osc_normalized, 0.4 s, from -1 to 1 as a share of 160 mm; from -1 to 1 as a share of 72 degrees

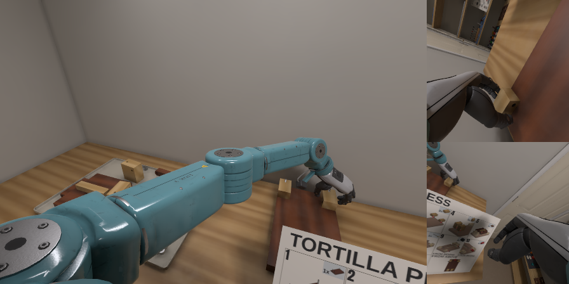R 420 -201 303, 0 0 -100, 100 0 0, 7, tips 15 31 124, 15 63 125, 7 44 74. L 741 220 57, 35 21 -91, -46 89 3, 50, tips 16 -13 125, 24 -79 125, 6 -78 126. Base. Head 51 27. Camera 132 71 516, 56 69 -46, 78 -63 0

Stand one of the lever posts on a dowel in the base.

[0.000, 0.000, 0.000, 0.000, 0.000, 0.000, 0.85, 0.000, 0.000, 0.000, 0.000, 0.000, 0.000, 0.000, 0.000, 0.000, 0.004, -0.001, 0.185, 0.000, 0.000, 0.000, -0.02, -0.006, -0.005, 0.002, 0.000, 0.000, 0.000, 0.000, 0.000, 0.000, 0.000, 0.000, 0.000, 0.000, 0.000]
